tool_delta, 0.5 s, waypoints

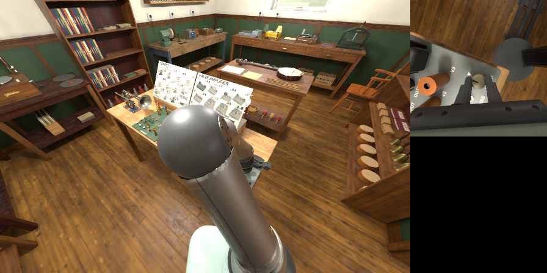R 198 624 305, 25 97 -5, -19 0 -98, 25. Head 5 46. Camera 718, 0 72 70, 100 0 0

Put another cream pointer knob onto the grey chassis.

R498499509500500500492 E499500
